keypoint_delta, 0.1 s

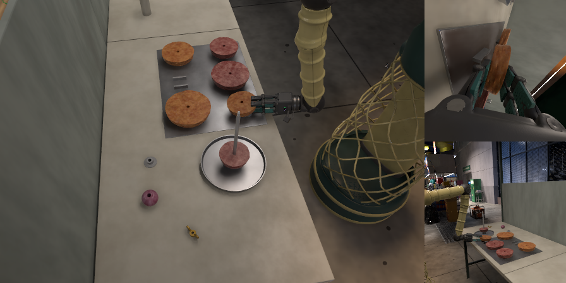R 179 909 827, -98 16 10, -16 -99 1, 30. Base. Camera 966, 0 82 58, 100 0 0

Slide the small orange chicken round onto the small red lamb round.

R501468500492461500503499499 B500500500
